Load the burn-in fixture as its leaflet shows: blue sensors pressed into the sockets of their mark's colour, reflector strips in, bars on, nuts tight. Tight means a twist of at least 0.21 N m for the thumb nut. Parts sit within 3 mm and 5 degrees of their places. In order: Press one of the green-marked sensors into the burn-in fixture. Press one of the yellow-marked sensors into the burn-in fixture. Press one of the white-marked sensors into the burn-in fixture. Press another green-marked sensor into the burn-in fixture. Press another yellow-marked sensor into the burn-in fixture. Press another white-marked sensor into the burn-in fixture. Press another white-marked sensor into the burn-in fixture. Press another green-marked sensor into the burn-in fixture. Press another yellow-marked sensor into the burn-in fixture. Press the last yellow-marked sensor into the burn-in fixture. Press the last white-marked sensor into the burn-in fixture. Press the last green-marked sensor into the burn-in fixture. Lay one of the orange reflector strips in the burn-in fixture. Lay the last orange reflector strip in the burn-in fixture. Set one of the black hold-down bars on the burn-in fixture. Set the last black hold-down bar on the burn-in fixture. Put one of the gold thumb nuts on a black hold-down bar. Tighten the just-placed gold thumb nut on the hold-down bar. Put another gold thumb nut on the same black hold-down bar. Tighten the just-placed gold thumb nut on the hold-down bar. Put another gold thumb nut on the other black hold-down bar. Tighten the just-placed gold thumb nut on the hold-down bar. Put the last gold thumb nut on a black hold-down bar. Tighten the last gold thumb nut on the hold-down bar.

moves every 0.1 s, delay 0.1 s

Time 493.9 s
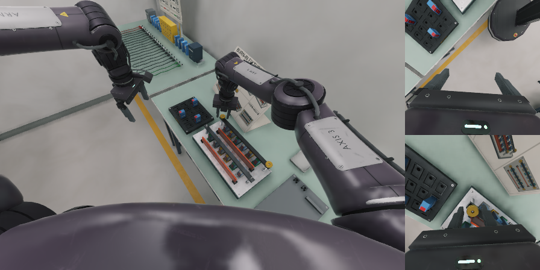C556 R526646375500600500598500479041e552556308 L437605351501600499478499402110e398515290

hold
R502499496501500500492
hold
hold
hold
R501499496500500500492
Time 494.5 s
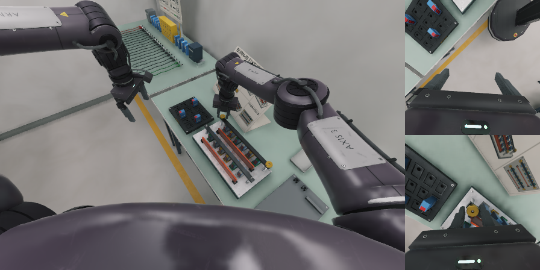C556 R526646375500600501598500479033e553556308 L437605351501600499478499402110e398515290

hold
R501499496500500501492
hold
R501499496500500500492
hold
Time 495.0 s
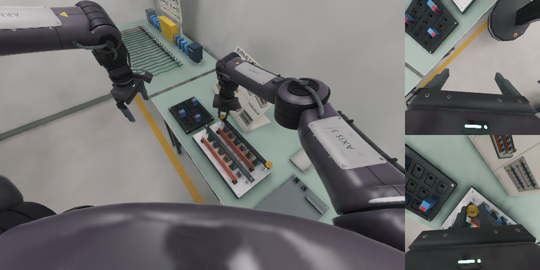C556 R526646375500600501598500479027e554556308 L437605351501600499478499402110e398515290

hold
hold
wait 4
R502499497
hold
hold
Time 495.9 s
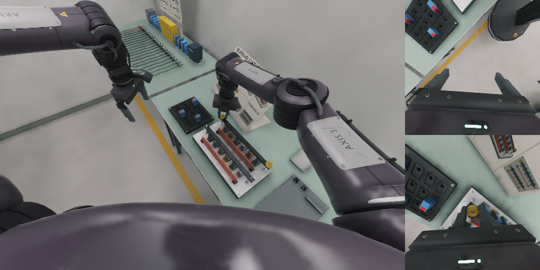C556 R526646375500600501598500479027e553556308 L437605351501600499478499402110e397515290

hold
hold
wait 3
R501499496
hold
hold
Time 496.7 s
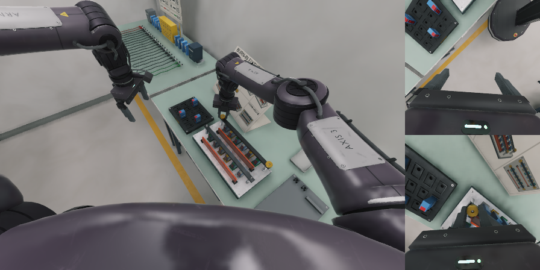C556 R526646375500600501598500479027e553556308 L437605351501600499478499402110e398515290

hold
hold
R502499496500502500500
R502499496500505500500
R502499496500509500500
R502499497500509500500
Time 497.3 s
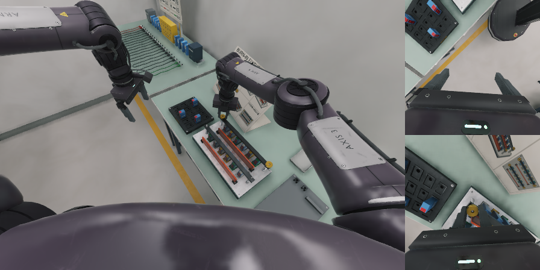C556 R526646375500600501597500475027e553556308 L437605351501600499478499402110e398515290

R501499497500499500500
hold
hold
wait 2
R501499496500500500515
hold
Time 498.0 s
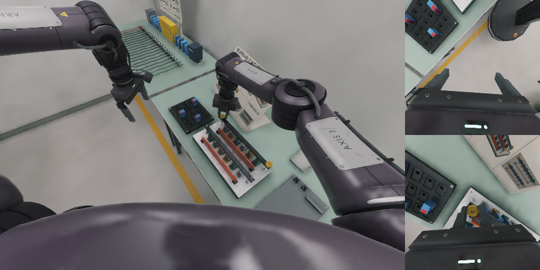C556 R526646375500600501596500473027e552556308 L437605351501600499478499402110e398515290

hold
hold
hold
hold
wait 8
R502496496501496500500
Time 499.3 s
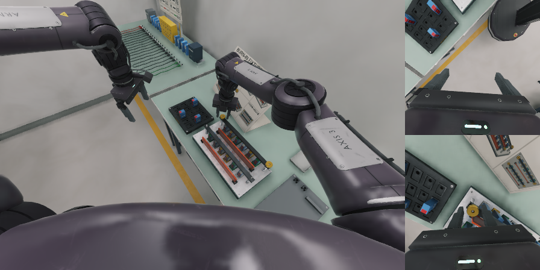C556 R526646375500600500596500473042e552556308 L437605351501600499478499402110e398515290

R502493496501493500500
R502490497500489501500
R501487496500486501500e498489501
R502482496500483500500e500484501 Le503501503
R503479496500482500500
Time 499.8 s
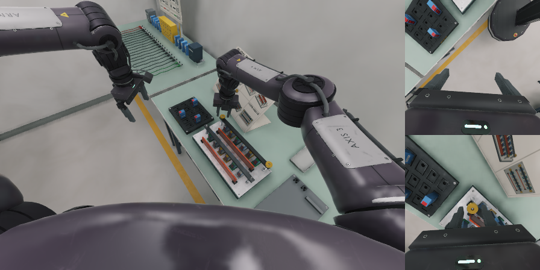C556 R526643375500600501599501489042e555554309 L437606351500600499478499402110e398516290

R508479491500481500500e515481500
R513479487500481500500e521477498
R519488482500481500500
R522495480499481500500
R523498480499481500500
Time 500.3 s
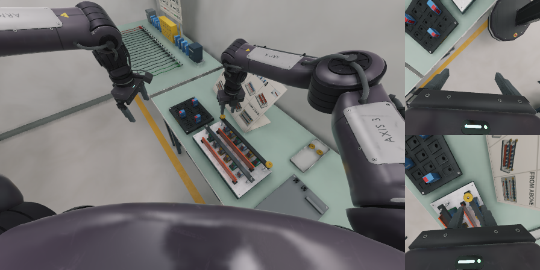C556 R531633371500600501597500526042e568541308 L437606351501600499478499402110e398516290

R522499480500481500500
R521499480500481500500
R522498480500482500500
R522498480500482500500
R521499480500481500500e519491490
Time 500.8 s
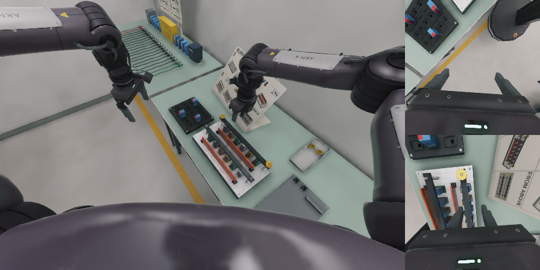C556 R543632360500600501581500559042e585537303 L437606351501600499478499402110e397516290

R522499480499481500500e519494489
R523499481499481500500e520498488
R523500482500481500500
R524500483500481500503
R524500483500481500500
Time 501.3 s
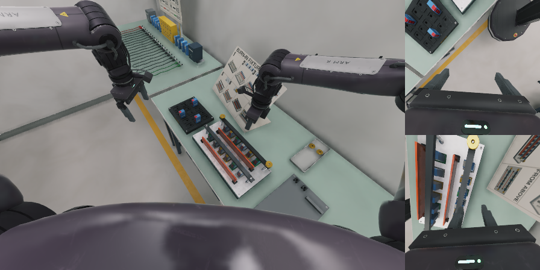C556 R555631351499600500554500584042e598533295 L437605351501600499478499402110e397516290

R525500484500481500500
R526500486500482500496
R527501487500482500500
R527501488500481500500
R527501488499481500505e513504487
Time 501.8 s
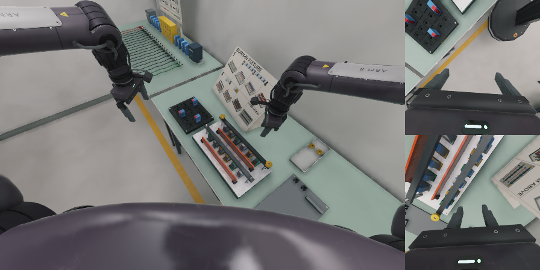C556 R569632343499600500521500598045e608532286 L437605351501600499478499402110e397516291

R527500489500481500500e513504487
R528501490500481499500e511502488
R528501492500481499500e509502489
R528502494500481500500e509507489
R528502495500481500500e508507490
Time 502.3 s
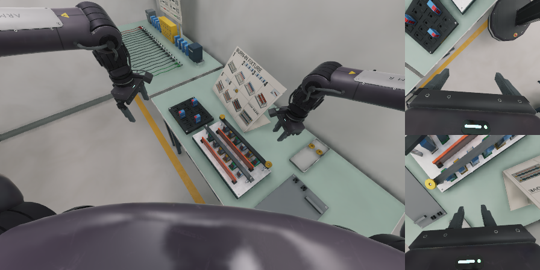C556 R584633338499600499484501599040e616533278 L437606351500600499478499402110e397516291

R529502495500481500500
R528503497500481500500
R526504497500481500500e504507496
R526503498500481500500
R528503498500481499500
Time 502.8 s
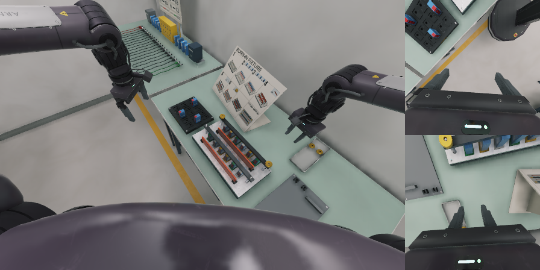C556 R600635337499600499449501586040e620536271 L437605351500600499478499402110e397516291

R529502499501481499500e503506496
R528501499501481500500e503507497
R528501497500481500500
R527502497500481500500
R526503497500481500500e500507501
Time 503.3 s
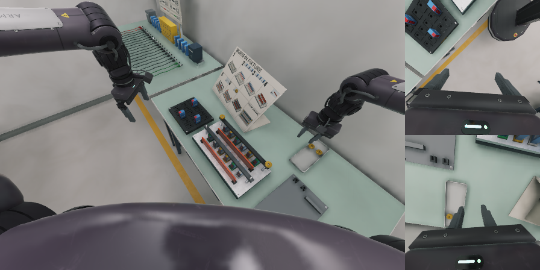C556 R616637337500600499422500562040e623539268 L437606351500600499478499402110e397516291

R526502499500481499500
R527502498500481499500
R526501498501480500500
R527502497501481500500e499506503
R527502497500481500500e498507506
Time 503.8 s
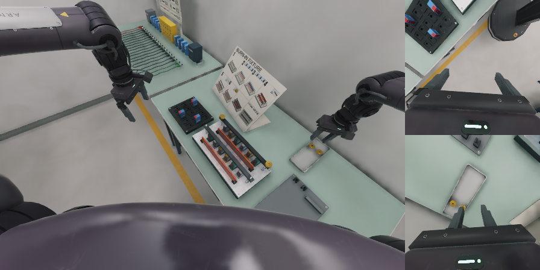C556 R633639336500600499403500526040e623541267 L437605351500600499478499402110e397516291

R527505497500481499500e496508509
R526507498500481499500e495508511
R525512497500481500500e495511512
R521515499501481500500e494514513
R516520498500481499500e492516515
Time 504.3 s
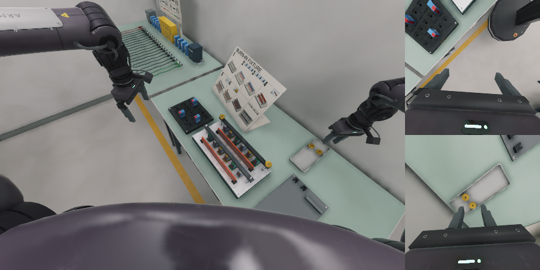C556 R646643335500600499400500493040e622544270 L437605351500600499478499402110e397516291

R511523499500481500500e489518516
R506522499500482500500e490517513
R502520499501485499500e493514510
R500517499501488499500e493512509
R499515498500492500500e492511510
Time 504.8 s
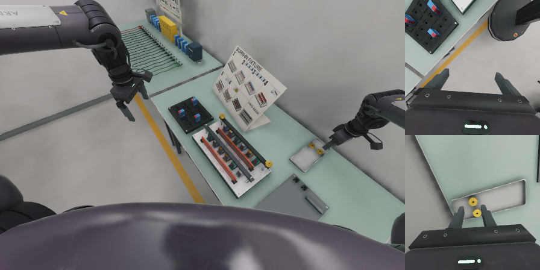C556 R652655335501600500408501460040e618553276 L437605351500600499478499402110e397516290

R499512498500496500500
R499508499
R499505498
R499502498
hold
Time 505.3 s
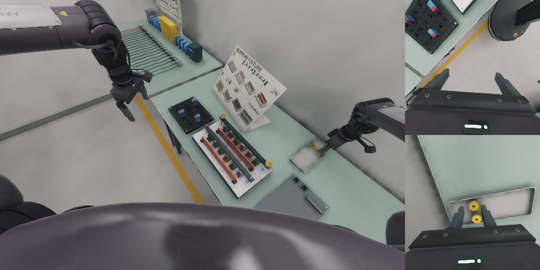C556 R653662335501600500412501453040e616556278 L437605351500600499478499402110e397515290

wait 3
R498498499
R496498500
R496498500
R497498500
hold
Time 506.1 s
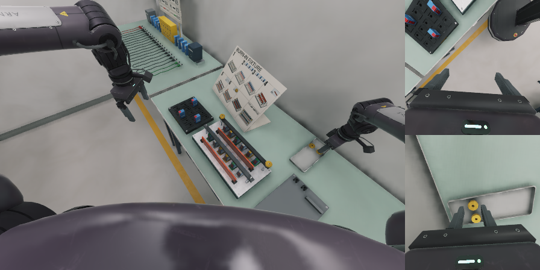C556 R652662336501600500412501453040e616556278 L437605351500600499478499402110e397515291

hold
R499499498
R499500498
R498501498
R498503498
R498506498500499500500
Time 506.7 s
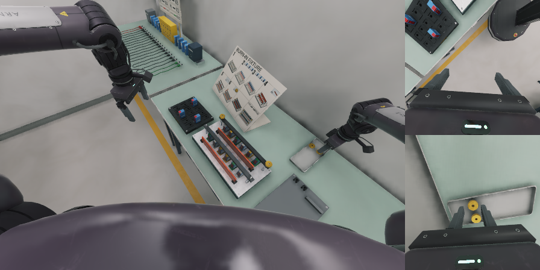C556 R652662336501600500412501453040e616556278 L437605351500600499478499402110e397515291

R498508498
R498508498
R498508498
R499506498501499500500
R499505498
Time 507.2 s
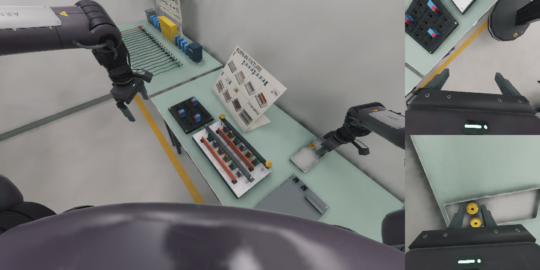C556 R652667335501600500412500452040e614560280 L437605351500600499478499402110e397515291

R499502498
R498500498
hold
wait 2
R499499498500500500496
hold
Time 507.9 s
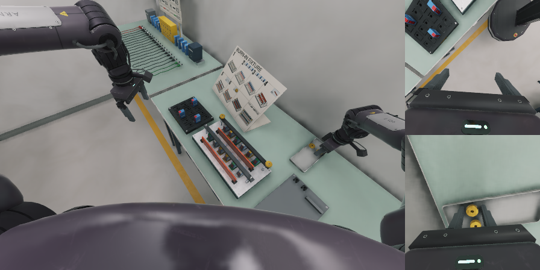C556 R652669335501600500413501451040e614561280 L437605351500600499478499402110e397515291

hold
hold
R498498499500500500506
R498498499500500500506
R499499498500500500506
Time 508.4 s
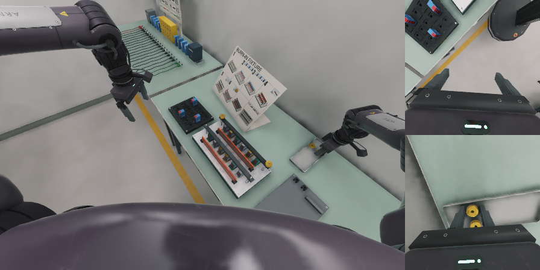C556 R652669335500600500413500451032e614561280 L437605351500600499478499402110e397515291

R499499498500500500506
R498498498500500500506
R498498498500500500506
hold
hold
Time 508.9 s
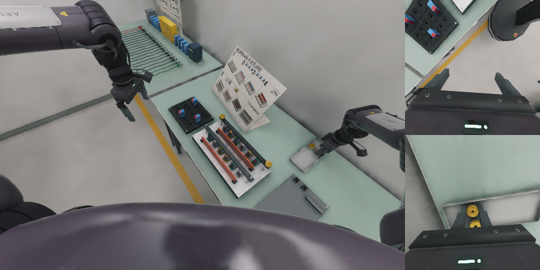C556 R652669335500600500413500451027e614561280 L437605351500600499478499402110e397515291

R499498499500500500506
hold
hold
hold
R498495498
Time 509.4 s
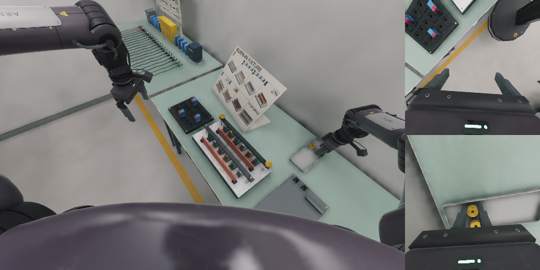C556 R652669335500600500413500451027e614561280 L437605351500600499478499402110e397515291

R498490498
R498483498
R498477498
R498471498
R498465499
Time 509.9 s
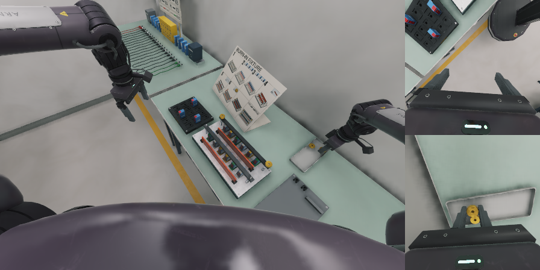C556 R651661335500600500413500451027e617556278 L437605351500600499478499402110e397515291

R495459500
R491456500
R482458502
R473463504
R464472506
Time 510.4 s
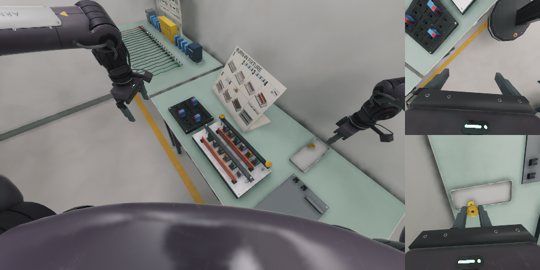C556 R646639337500600500413500451027e621545271 L437605351500600499478499402110e397515291

R457481507
R454489508500497500500
R453494507500494500500
R452497506500490500500
R451497506500487500500e492495514
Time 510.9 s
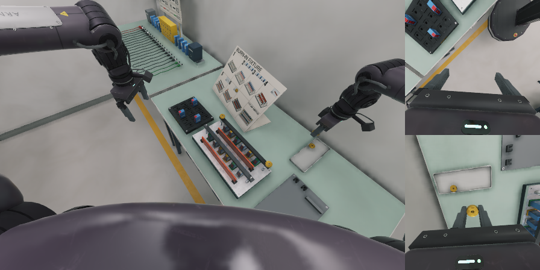C556 R622632341501600500416501445027e622540270 L437605351500600499478499402110e397515291

R453498506500485500500e490494516
R453498506500484501500e489496517
R453498506500483501500e487498519
R453497507500483500500e485497521
R453498507500483500500e483497522
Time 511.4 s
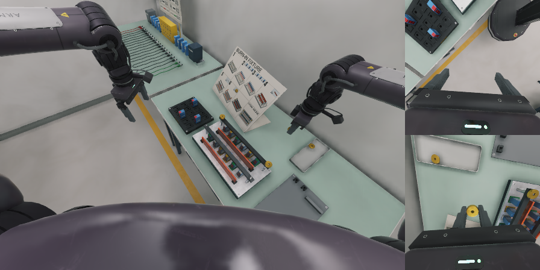C556 R596632345500600500437500423027e618539277 L437606351500600499478499402110e397516291

R453499506500483501500e481497522
R453498506500483500500
R453496507501483500500
R453497507501483500500
R454499506500483500500
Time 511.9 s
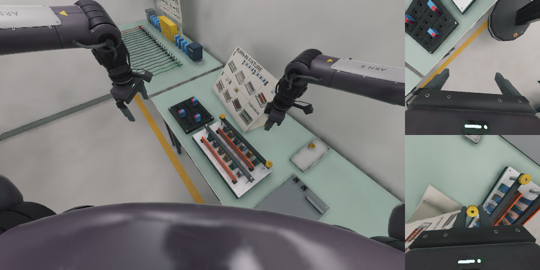C556 R568630349501600501468501405027e605536290 L437605351500600499478499402110e397515290

R454498506500483501500
R454498506500483501500
R455497506500483500500
R455497506500483500500
R455497507501483500500
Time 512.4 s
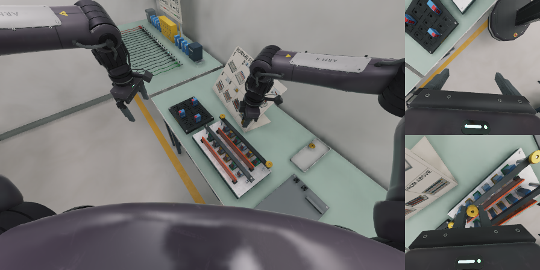C556 R545630353500600500498500400027e592535299 L437605351500600499478499402110e397515290

R454498508501483500500
R455498508500483500500
R456498506500483501500
R460498505501485501500
R465498504501487500500
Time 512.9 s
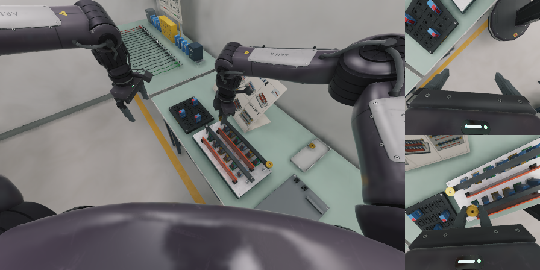C556 R520629357500600500530500405027e572535306 L437605351501600499478499402110e398515290

R471500503500489500500
R476502503500492500500
R483506502
R489508501
R495507500
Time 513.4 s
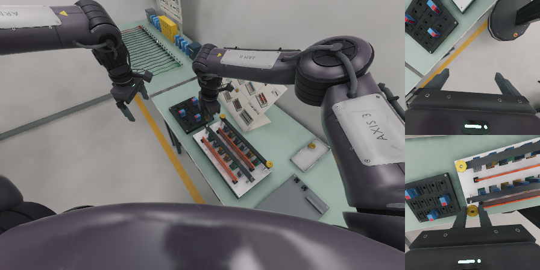C556 R506631360500600500544500410027e556537308 L437605351501600499478499402110e398515290

R499505499
hold
hold
hold
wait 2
R503500499
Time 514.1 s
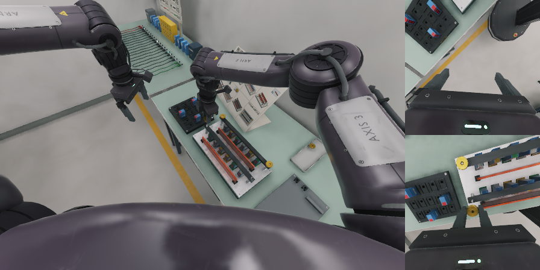C556 R505633360500600501543501410027e554538308 L437605351501600499478499402110e398515290

R504500499
hold
R502499498
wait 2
R501500498
R501502498
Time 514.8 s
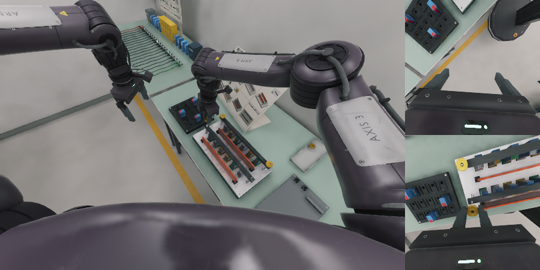C556 R505633360500600501543501410027e554539308 L437605351501600499478499402110e398515290

R502505498
R502508499
R501510499
R501511498
R501510498
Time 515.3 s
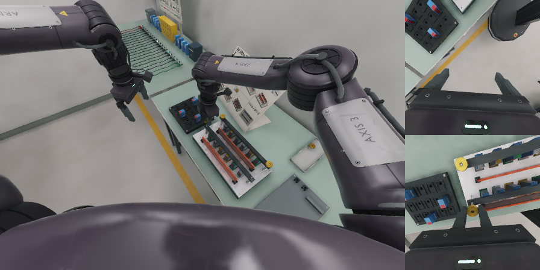C556 R505637360500600501543500410027e553541309 L437605351501600499478499402110e398515290

R501507498
R502505498
R502503499
R501501499
hold
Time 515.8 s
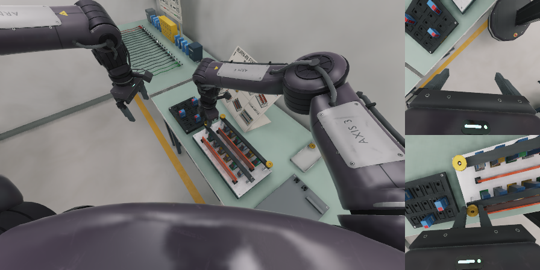C556 R506641360500600501543501410027e553543309 L437605351501600499478499402110e398515290

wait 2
R501499498
R500500499
hold
R500500499
R501500499
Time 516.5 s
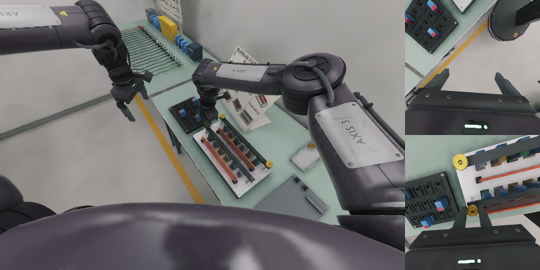C556 R505642361500600501543501410027e552544309 L437605351501600499478499402110e398515290

R501501498
hold
R501501498
R501501498
R501501498
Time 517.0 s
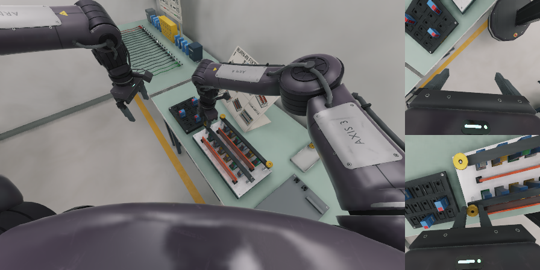C556 R505643361500600501543501410027e552544309 L437605351501600499478499402110e398515290

hold
R501501498
hold
R501501498
R501499498
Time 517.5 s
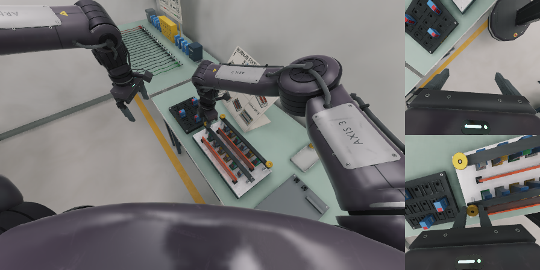C556 R505643361500600501543501410027e551545309 L437605351501600499478499402110e398515290

hold
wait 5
R501499499
R502499499
hold
hold
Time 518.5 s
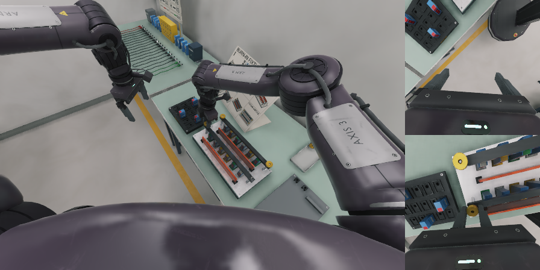C556 R505643361500600501543501410027e552545309 L437605351501600499478499402110e398515290

R501500498
hold
R501501498
hold
hold
R502500498
